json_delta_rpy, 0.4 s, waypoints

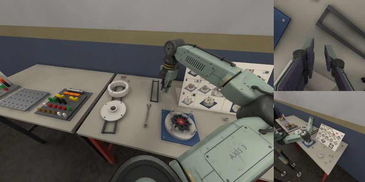R 704 -56 107, -1 0 -100, 82 58 -1, 18. Base. Head 12 42. Camera 238 18 487, 73 15 -67, 21 -98 0

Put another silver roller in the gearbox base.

{"arm": {"position": {"x": 83.6, "y": -33.9, "z": -37.6}, "rotation": {"roll": -0.1, "pitch": -0.7, "yaw": 6.0}}, "base": {"forward": 0.1, "left": 0.0, "turn_left": 0.0}, "head": {"pan": 0.1, "tilt": 0.0}}
